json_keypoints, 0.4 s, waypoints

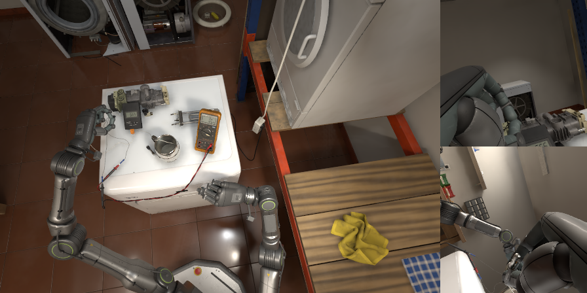R 490 314 62, -17 91 -39, -60 22 77, 0, tips 19 46 147, 19 66 149, 8 54 75, -12 51 67, -26 49 60. L 502 763 141, 73 6 -68, -53 -58 -61, 0, tips 22 -46 131, 23 -59 126, 8 -54 75, -12 -51 66, -26 -50 60. Camera 372 153 965, 31 22 -93, 59 -81 1
{"right": {"points": [509.4, 204.9, 108.4, 495.5, 311.6, 54.2, 483.5, 316.0, 69.6], "thumb": [18.9, 46.2, 147.4], "index": [19.2, 66.5, 148.5], "middle": [7.9, 53.7, 75.0], "ring": [-12.1, 51.5, 66.6], "little": [-26.1, 49.3, 60.4]}, "left": {"points": [415.2, 756.5, 222.8, 497.1, 757.4, 134.5, 507.8, 769.1, 146.8], "thumb": [22.2, -46.1, 131.2], "index": [23.4, -59.4, 125.5], "middle": [7.8, -54.0, 75.0], "ring": [-12.4, -50.8, 66.3], "little": [-26.3, -49.5, 60.3]}}

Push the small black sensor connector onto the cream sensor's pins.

{"right": {"points": [509.5, 204.9, 108.3, 495.6, 311.5, 54.2, 483.5, 315.9, 69.7], "thumb": [22.6, 82.2, 129.5], "index": [27.1, 29.9, 127.7], "middle": [7.8, 53.4, 75.1], "ring": [-12.2, 51.7, 66.2], "little": [-25.7, 49.3, 60.5]}, "left": {"points": [445.8, 776.7, 222.3, 533.1, 785.8, 139.9, 542.3, 797.6, 153.3], "thumb": [24.4, -72.8, 111.6], "index": [26.7, -44.6, 116.9], "ring": [-12.6, -51.1, 66.1], "little": [-25.8, -49.5, 60.1]}}
